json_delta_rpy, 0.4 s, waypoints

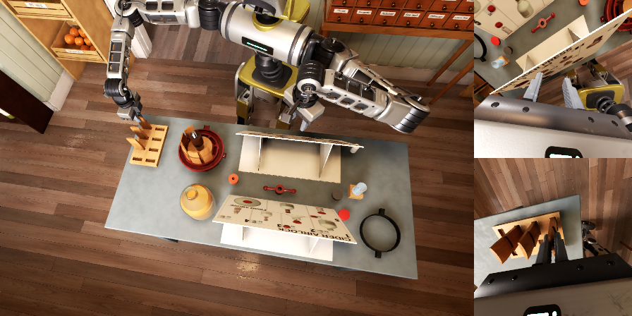R 441 -394 949, 0 0 -100, -93 -36 0, 8. L 280 235 1182, 0 1 -100, -38 -93 -1, 40. Base. Camera 716 323 1922, -30 -24 -92, -50 86 -7

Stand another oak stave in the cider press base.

{"right": {"position": {"x": -0.1, "y": 0.0, "z": 6.9}, "grip": 0.00}, "left": {"position": {"x": 0.6, "y": -0.7, "z": -0.5}}, "base": {"forward": 0.3, "left": 0.0, "turn_left": 0.0}}
